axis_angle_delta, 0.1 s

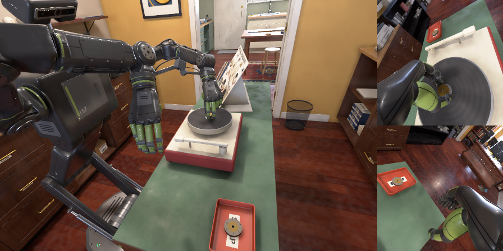R 455 -138 1073, 0 0 -100, 43 -90 0, 59, tips 15 9 124, 21 84 125, 4 84 125, -13 84 122, -27 83 111. L 507 212 960, 0 0 -100, -45 89 0, 26, tips 23 -26 124, 24 -68 125, 5 -66 125, -10 -42 56, -22 -42 51. Base. Camera 691 -486 1377, -32 77 -55, 94 32 -9

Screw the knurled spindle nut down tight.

right position: 0.0 0.0 0.0; gripper: 6.0; thumb: 0.0 0.0 0.0; index: 0.0 0.0 0.0; middle: 0.0 0.0 0.0; ring: 0.0 0.0 0.0; little: -0.1 0.3 -0.1
left position: -0.1 0.1 2.2; rotation: 0.06 -0.14 0.99 1.5; gripper: 7.2; thumb: -0.6 2.3 0.0; index: 0.0 -2.1 0.0; middle: 0.1 -2.6 0.0; ring: 0.0 0.1 0.6; little: 0.0 0.2 0.5
base: 0.0 0.0 0.0
